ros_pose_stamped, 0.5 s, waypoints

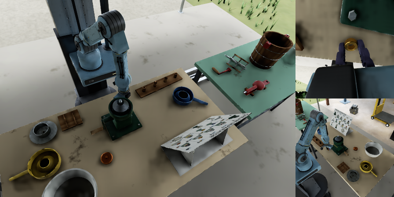R 407 91 27, 0 0 -100, 42 -91 0, 28. Base. Camera 1032 -191 973, -48 36 -80, 50 86 9
pose: {position: {x: 0.4066, y: 0.0908, z: 0.0265}, orientation: {x: -0.976, y: -0.218, z: -0.001, w: 0.001}}
gripper: {position: 0.0285}
base: {forward: 0.0000, left: 0.0000, turn_left: 0.000}

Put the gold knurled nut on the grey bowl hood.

pose: {position: {x: 0.4365, y: 0.0670, z: 0.1991}, orientation: {x: -0.879, y: -0.477, z: -0.002, w: -0.001}}
gripper: {position: 0.0145}
